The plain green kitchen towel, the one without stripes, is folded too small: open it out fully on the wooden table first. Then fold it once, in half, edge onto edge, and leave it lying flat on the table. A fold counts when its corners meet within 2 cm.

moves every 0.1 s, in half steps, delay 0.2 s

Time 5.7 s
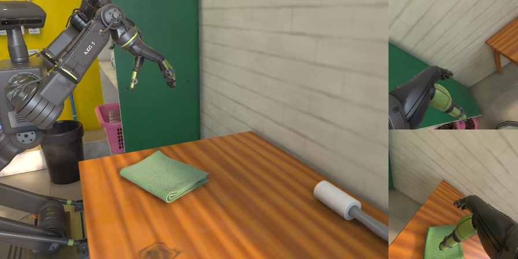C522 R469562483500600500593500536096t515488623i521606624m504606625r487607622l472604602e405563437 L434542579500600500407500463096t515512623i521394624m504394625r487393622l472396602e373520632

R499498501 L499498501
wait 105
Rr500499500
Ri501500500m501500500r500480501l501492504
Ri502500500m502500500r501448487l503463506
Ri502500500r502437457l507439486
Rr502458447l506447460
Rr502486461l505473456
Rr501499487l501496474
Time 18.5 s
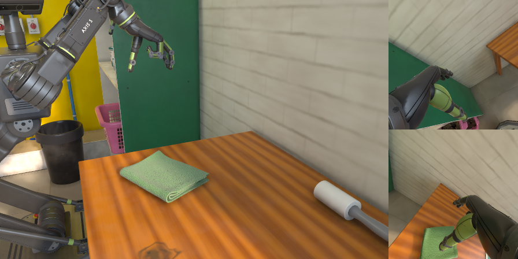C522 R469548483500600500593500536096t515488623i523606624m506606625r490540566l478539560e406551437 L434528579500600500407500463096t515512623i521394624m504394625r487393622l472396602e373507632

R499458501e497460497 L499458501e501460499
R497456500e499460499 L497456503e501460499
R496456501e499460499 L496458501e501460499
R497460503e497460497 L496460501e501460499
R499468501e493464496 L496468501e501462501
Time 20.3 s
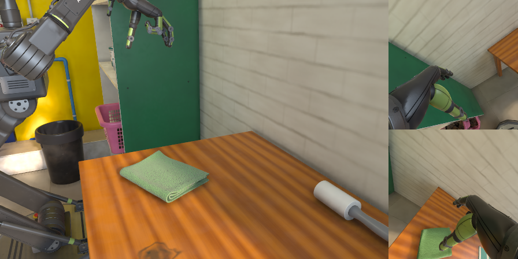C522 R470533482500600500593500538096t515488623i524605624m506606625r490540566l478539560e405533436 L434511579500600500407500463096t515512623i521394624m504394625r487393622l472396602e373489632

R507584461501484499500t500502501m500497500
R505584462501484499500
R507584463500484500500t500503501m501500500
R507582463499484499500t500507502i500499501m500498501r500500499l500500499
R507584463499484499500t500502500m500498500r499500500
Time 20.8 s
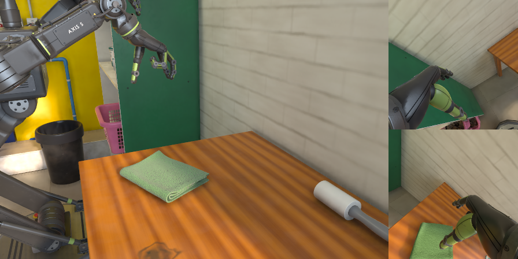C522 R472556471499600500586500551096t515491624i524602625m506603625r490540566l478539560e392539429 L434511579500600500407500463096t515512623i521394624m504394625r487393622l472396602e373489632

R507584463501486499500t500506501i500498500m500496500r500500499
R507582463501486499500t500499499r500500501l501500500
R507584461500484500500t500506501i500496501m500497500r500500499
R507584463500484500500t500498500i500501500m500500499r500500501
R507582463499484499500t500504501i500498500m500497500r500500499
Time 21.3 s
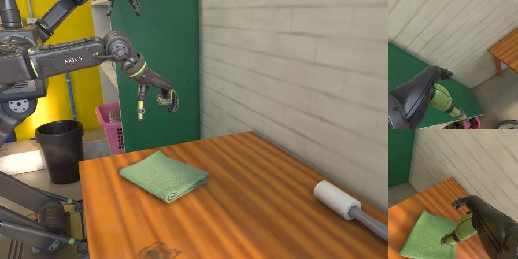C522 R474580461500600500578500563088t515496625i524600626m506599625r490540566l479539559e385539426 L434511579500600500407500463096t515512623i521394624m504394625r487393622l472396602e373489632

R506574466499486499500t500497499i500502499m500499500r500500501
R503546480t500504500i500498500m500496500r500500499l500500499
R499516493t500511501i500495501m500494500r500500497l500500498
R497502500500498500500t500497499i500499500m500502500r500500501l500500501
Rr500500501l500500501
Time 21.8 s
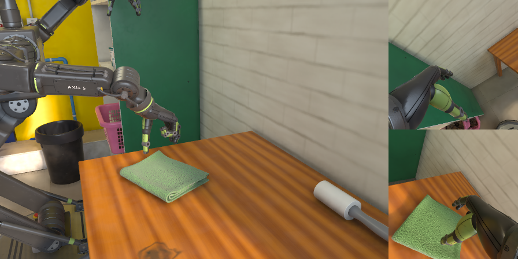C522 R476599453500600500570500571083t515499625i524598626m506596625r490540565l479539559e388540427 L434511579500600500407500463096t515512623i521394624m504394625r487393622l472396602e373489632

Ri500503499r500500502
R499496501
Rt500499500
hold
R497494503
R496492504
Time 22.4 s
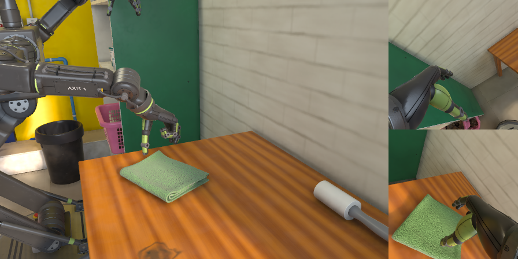C522 R476599452499600500570500572089t515495624i524598625m506599625r490540566l479539560e388540427 L434511579500600500407500463096t515512623i521394624m504394625r487393622l472396602e373489632

hold
hold
hold
hold
hold
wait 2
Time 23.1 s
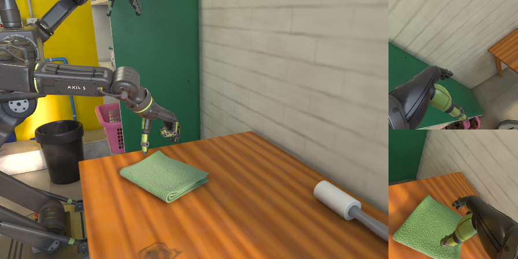C522 R476598453500600500570500572089t515495624i524598625m506599625r490540566l479539560e388540427 L434511579500600500407500463096t515512623i521394624m504394625r487393622l472396602e373489632

hold
hold
hold
hold
hold
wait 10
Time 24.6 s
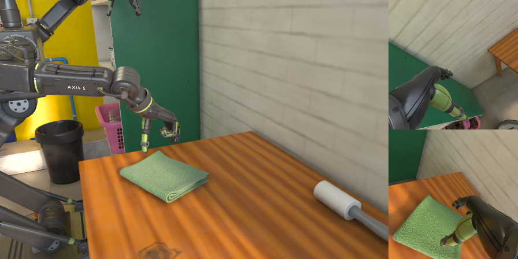C522 R476598453499600500570500572089t515495624i524598625m506599625r490540566l479539560e388540427 L434511579500600500407500463096t515512623i521394624m504394625r487393622l472396602e373489632

R500542494
R503584489
R503580489
R500556494
R497540500
R497530503
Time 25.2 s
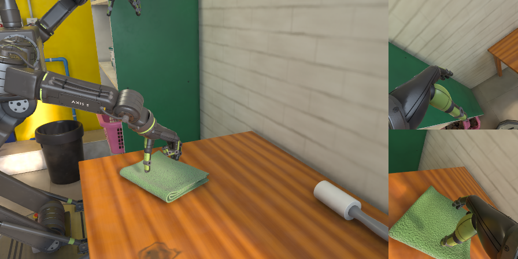C522 R477613451499600500570500572089t515495624i524599625m506599625r490540566l479539560e391541429 L434511579500600500407500463096t515512623i521394624m504394625r487393622l472396602e373489632

R497516503
hold
hold
R499500501
hold
hold
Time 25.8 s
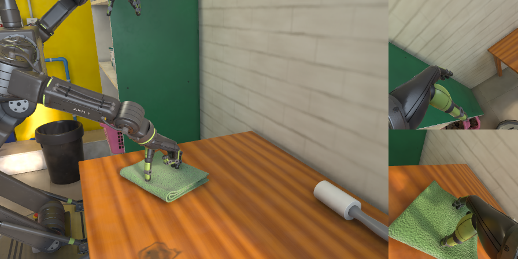C522 R477619451500600500570500572089t515495624i524598625m506598625r490540566l479539560e393542429 L434511579500600500407500463096t515512623i521394624m504394625r487393622l472396602e373489632

hold
hold
hold
hold
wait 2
R494498494500516500500
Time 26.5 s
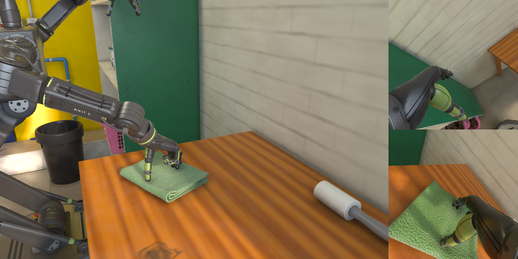C522 R477619451500600500570500572089t515495624i524598625m506598625r490540566l479539560e393542430 L434511579500600500407500463096t515512623i521394624m504394625r487393622l472396602e373489632

R492498488500532500500t500501500
R490498484500536500500
R492498486500538500500
R492498486499538499500t501499500
R492498486499536499500
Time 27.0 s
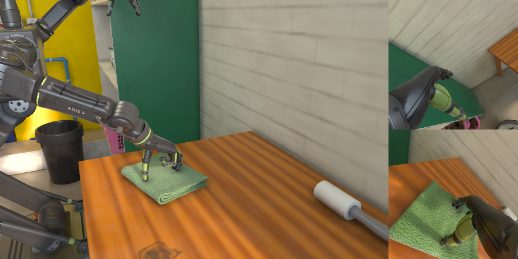C522 R476619449500600500582500558088t515496625i524599625m506599625r490540566l479539560e389541428 L434511579500600500407500463096t515512623i521394624m504394625r487393622l472396602e373489632

R492498486500536500500
R492498486500538500500t501499500m500499501
R492500486500538500500
R492498486500538500500t501498499
R492498486501536501500
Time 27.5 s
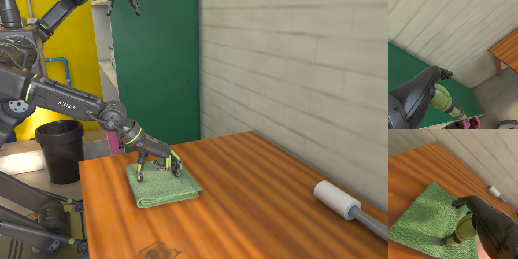C522 R474619444500600500597500526088t515496625i524599625m506599625r490540566l479539560e384538426 L434511579500600500407500463096t515512623i521394624m504394625r487393622l472396602e373489632

R492498486501538501500
R493500484499538501500
R492500486499538501500t500499500
R492500486500538500500m499499499
R492498486500536500500
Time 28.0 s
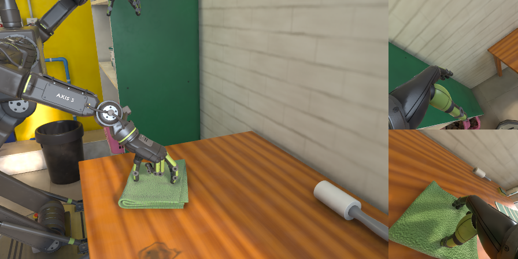C522 R473619440500600500600500491089t515495624i524599625m507599626r490540566l479539560e382536425 L434511579500600500407500463096t515512623i521394624m504394625r487393622l472396602e373489632

R492498486500536500500
R492500486500538500500t500500501
R492500486500538500500
R493498487500536500500m500501500
R493498484500536503500
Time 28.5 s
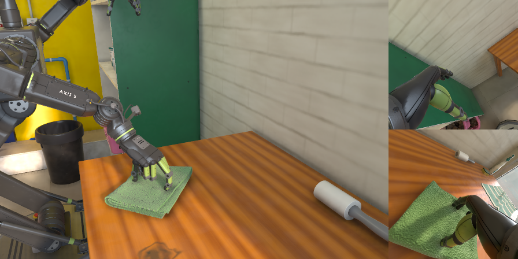C522 R471619435500600500590500457089t515494624i524598625m506598625r490540566l479539560e382537426 L434511579500600500407500463096t515512623i521394624m504394625r487393622l472396602e373489632

R493500484500538503500
R492500486500538500500t500500499 L499498501
R492500486500536500500t500501499
R492500486500536500500
R492498486499538501500m500501501
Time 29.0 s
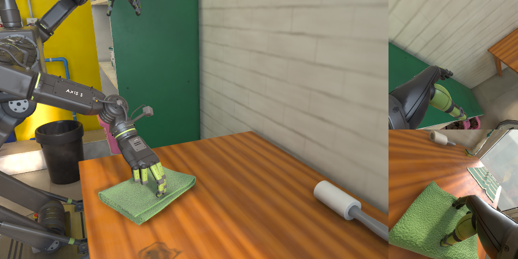C522 R469619431500600500570500429088t515495625i524598625m506598625r490540566l479539560e385538426 L434511579500600500407500463096t515512623i521394624m504394625r487393622l472396602e373489632

R492498486499538501500
R492500486500536500500
R492500486501536501500
R492498486501534501500
R496498493500522500500t501500501
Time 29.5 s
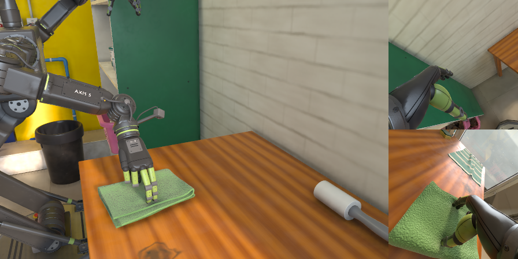C522 R467619427500600500544500410089t515495624i524598625m507599626r490540566l479539560e389540428 L434511579500600500407500463096t515512623i521394624m504394625r487393622l472396602e373489632

R497500497m499500500
R497500500500502500500
hold
hold
hold
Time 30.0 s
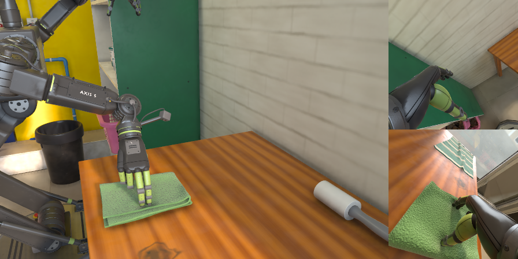C522 R466619425500600500525500403088t515495625i524598625m506599626r490540566l479539560e392541429 L434511579500600500407500463096t515512623i521394624m504394625r487393622l472396602e373489632

hold
Rm500500499
Rt501500499
hold
R499498501t501499499
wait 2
Rm499500501
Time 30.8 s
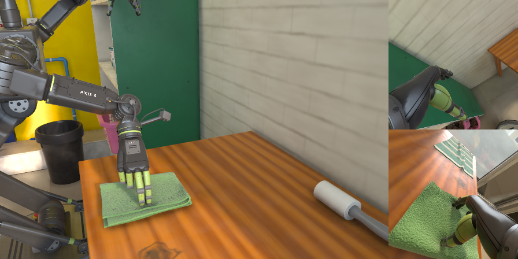C522 R466619425500600500525500403088t515495624i524598625m506599625r490540566l479539560e392541429 L434511579500600500407500463096t515512623i521394624m504394625r487393622l472396602e373489632

Rt501500501
hold
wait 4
Ri499501501
hold
Ri500501500
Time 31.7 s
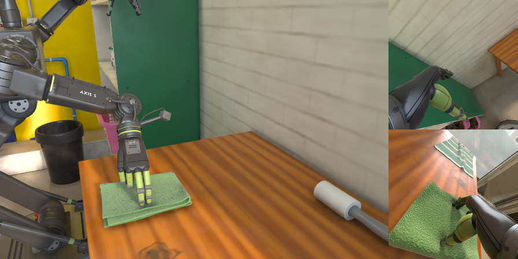C522 R466619425500600500526500403088t515495625i524598625m506599626r490540566l479539560e392541429 L434511579500600500407500463096t515512623i521394624m504394625r487393622l472396602e373489632

Rt500504501i500499500m500498500
R496480498t500513502i500495500m500493500r500500498l500501498
R494452494t500522502i500490501m500489500r500500497l501500497
R489446488500500500500t501530499i500485501m500485499l501501497
R482458481500496500500t501527497i500486501m500487499r500500497l501501497
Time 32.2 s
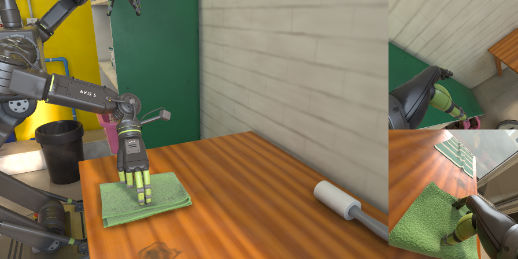C522 R466617425500600500526500403083t515499626i523597626m506597625r490540566l478539559e391541428 L434511579500600500407500463096t515512623i521394624m504394625r487393622l472396602e373489632

R478474474500494500500t501512497i500492499m500493499r500500497e466494488
R477482470500494500500t499484499i501502498m500501501r500500502l500500502e466498488
R475486468500494500500t499480500i501502498m500502501r500500502l500500502
R475486468500494500500t499490500i500497499m500498501
R474486470500494500500i500494500m500495500r500500502l500500502
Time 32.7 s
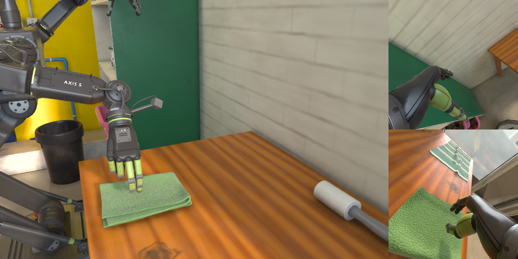C522 R462608419500600500529500404040t516526624i523581626m506581625r490540562l479540556e382538426 L434511579500600500407500463096t515512623i521394624m504394625r487393622l472396602e373489632

R475484471500494500500t500502500i500499500m500498500l500499502
R475486471500494500500t500505500i500495500m500495500r500500502l500499502
R475486471499494499500i500495500m500495500
R479488475499494499500t500504500m500495500
R488492487t500503500i500498500
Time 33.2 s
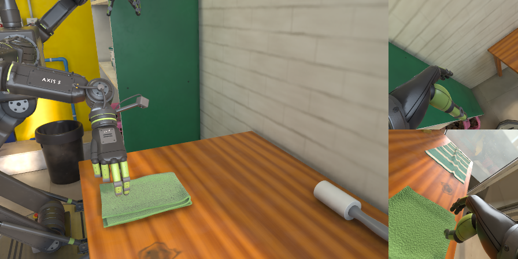C522 R455605410500600500534500406048t515516624i524579626m506579626r490540566l479539559e373535424 L434511579500600500407500463096t515512623i521394624m504394625r487393622l472396602e373489632

R494494494t501513498i499494499m500493498r500501498l500500498
Rt500505499i500497499m500497499r500501500l501500500
Rt500512497i500493498m500493498r500501498l500500498
R499498501t499494501i501502501m501503501r500500501l500500501
Rl500500501
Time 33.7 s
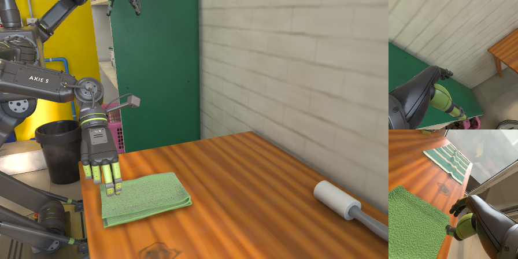C522 R453603406500600500537500407028t516527623i523570625m506570624r490541565l479539558e369534423 L434511579500600500407500463096t515512623i521394624m504394625r487393622l472396602e373489632

Ri500504501
hold
hold
hold
hold
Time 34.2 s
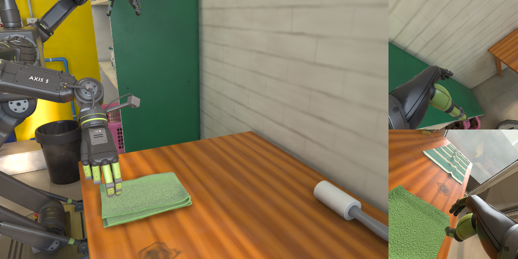C522 R452603406500600500537500407036t515522624i524572625m507573625r490541566l479539560e369534423 L434511579500600500407500463096t515512623i521394624m504394625r487393622l472396602e373489632

hold
hold
hold
hold
hold
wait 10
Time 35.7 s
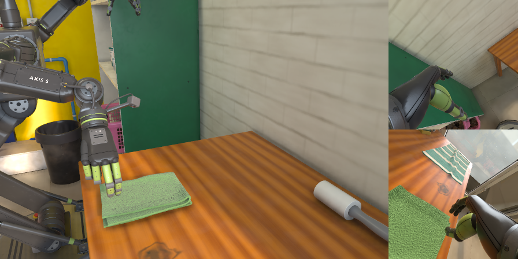C522 R452603406500600500537500407036t515521624i524572625m507573625r490541566l479539560e369534423 L434511579500600500407500463096t515512623i521394624m504394625r487393622l472396602e373489632

R496526498
R490550496
R492546497
R497532500
R499524501
R499520501
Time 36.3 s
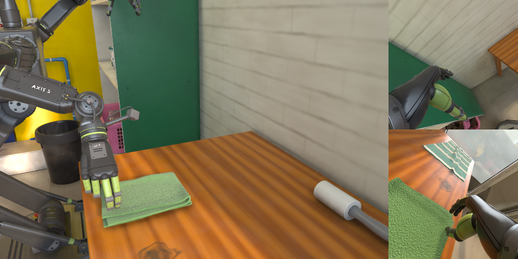C522 R451612405500600500537500407036t515521624i524572625m507573625r490541566l479539560e371534423 L434511579500600500407500463096t515512623i521394624m504394625r487393622l472396602e373489632

R499514501
R499506501
R499500501
hold
Rt500506500i500495500m500495500
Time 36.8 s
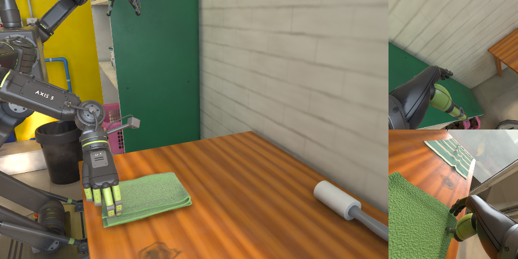C522 R451617405500600500537500407036t515521624i524572625m507573625r490541566l479539560e373535424 L434511579500600500407500463096t515512623i521394624m504394625r487393622l472396602e373489632

hold
Ri500495500m500495500
Rt500504500i500495500m500495500
Rt500504500i500495500m500495500
Rt500504500i500495500m500495500
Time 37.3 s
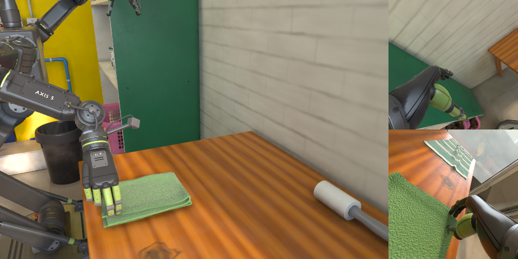C522 R451617405500600500537500407025t515527624i524567625m507567625r490541566l479539560e373535424 L434511579500600500407500463096t515512623i521394624m504394625r487393622l472396602e373489632

Rt500504500i500495500m500495500
Rt500504500i500495500m500495500
Rt500504500i500495500m500495500
Rt500505500i500495500m500494500
Rt500505500i500495500m500494500
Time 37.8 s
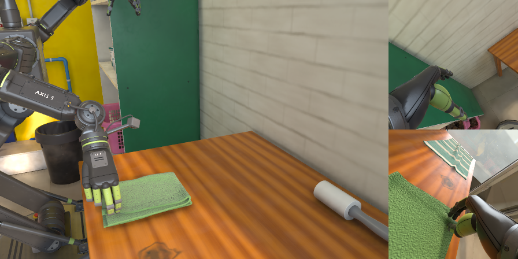C522 R451617405500600500537500407011t515533624i524559625m507559625r490541566l479539560e373535424 L434511579500600500407500463096t515512623i521394624m504394625r487393622l472396602e373489632

Rt500505500i500494500m500494500
Rt500505500i500494500m500494500
Rt500506499i500493499m499493499
Rt500508499i499493498
Rt500507499i499497499m499496498
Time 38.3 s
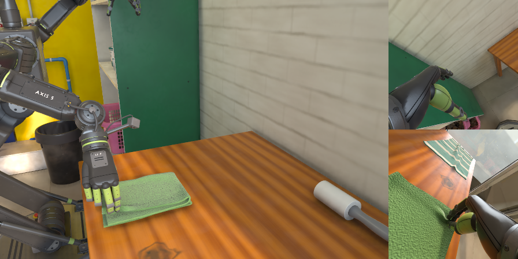C522 R451617405500600500537500407001t515537625i524553626m507552627r490541566l479539560e373535424 L434511579500600500407500463096t515512623i521394624m504394625r487393622l472396602e373489632

Rt501510497i498496499m500494497r500500499l500500499
Rt501512496i498495498m500493496r500500497l501500497
hold
Rr500500497
Rr500500497l500500498
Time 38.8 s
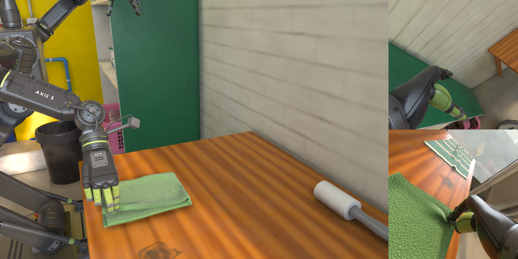C522 R451617405500600500537500407000t515537626i523548625m507552627r490541564l479539558e373535424 L434511579500600500407500463096t515512623i521394624m504394625r487393622l472396602e373489632

Rl500500498
Rr500500497l500500498
Rr500500497l500501498
hold
Rr499501498l500501499
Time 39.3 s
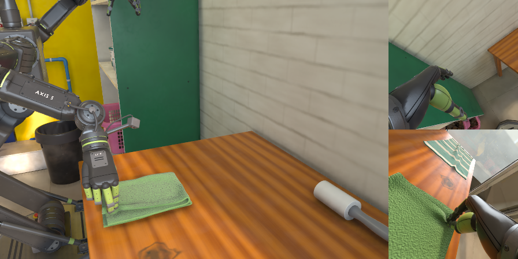C522 R451617405500600500537500407000t515538625i522544623m508552627r491540560l479539555e373535424 L434511579500600500407500463096t515512623i521394624m504394625r487393622l472396602e373489632

R499500501l500501499
Rr500501499
Rr500501499
hold
hold
hold
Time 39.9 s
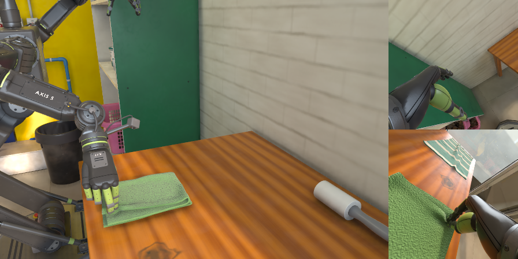C522 R451617405500600500537500407000t515538625i522544623m508552627r490542557l478541552e373535424 L434511579500600500407500463096t515512623i521394624m504394625r487393622l472396602e373489632

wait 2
R497478511
R494456520
R491448522
R491452522
R494470514e487504498
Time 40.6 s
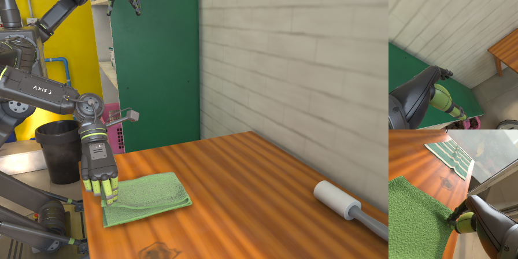C522 R451611407500600500537500407000t515538625i522544623m508552627r490542557l478541552e371534423 L434511579500600500407500463096t515512623i521394624m504394625r487393622l472396602e373489632

hold
hold
hold
hold
hold
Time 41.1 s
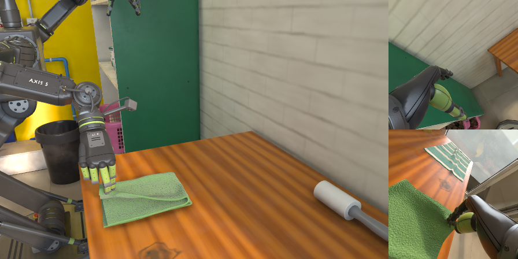C522 R450607409500600500537500407000t515538625i522544624m508552627r490542557l478541552e368534423 L434511579500600500407500463096t515512623i521394624m504394625r487393622l472396602e373489632

hold
hold
hold
hold
hold
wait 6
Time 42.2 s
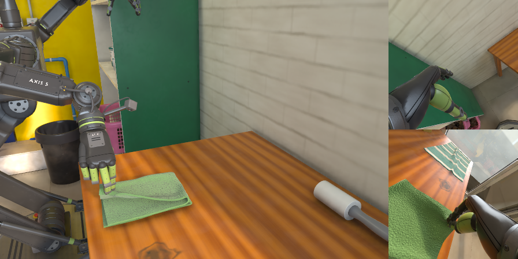C522 R450607409500600500537500407000t515538625i522544624m508552627r490542557l478541552e368534423 L434511579500600500407500463096t515512623i521394624m504394625r487393622l472396602e373489632

hold
hold
hold
hold
hold
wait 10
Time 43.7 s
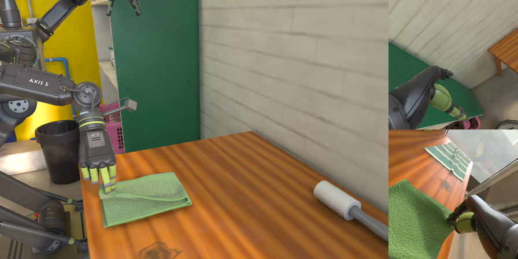C522 R450607409500600500537500407000t515538625i522544624m508552627r490542557l478541552e368534423 L434511579500600500407500463096t515512623i521394624m504394625r487393622l472396602e373489632

hold
hold
hold
hold
hold
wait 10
